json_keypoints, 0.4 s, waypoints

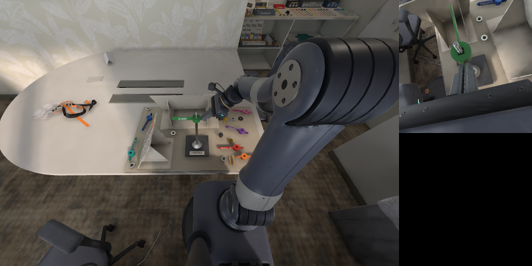R 423 130 297, 0 64 -77, 100 0 1, 2. Base. Head 0 56. Camera 12 153 778, 56 0 -83, 0 -100 0
{"arm": {"points": [422.9, 53.5, 389.2, 412.4, 130.4, 297.0, 434.1, 130.5, 297.2]}, "base": [0.0, 0.0, 0.000], "head": [-0.002, 0.979]}

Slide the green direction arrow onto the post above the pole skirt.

{"arm": {"points": [423.0, 53.9, 378.5, 413.4, 130.8, 286.3, 433.6, 130.9, 286.5]}, "base": [0.0, -0.1, 0.000]}
